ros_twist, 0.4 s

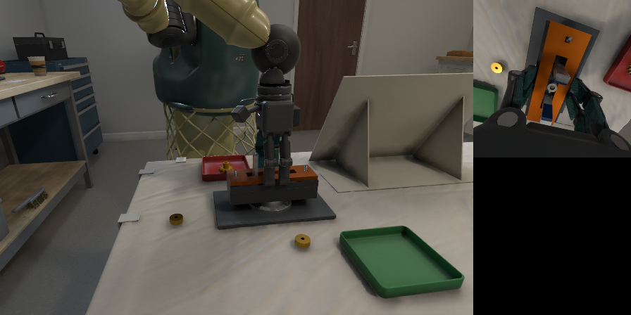R 697 -220 91, 0 0 -100, -92 38 0, 65. Base. Camera 1126 -552 334, -80 47 -37, 51 86 -1

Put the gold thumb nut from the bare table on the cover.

twist: {linear: {x: -0.001, y: -0.001, z: 0.007}, angular: {x: 0.00, y: 0.00, z: 0.00}}
gripper: {position: 0.070}
cmd_vel: {linear: {x: 0.000, y: 0.000}, angular: {z: 0.000}}
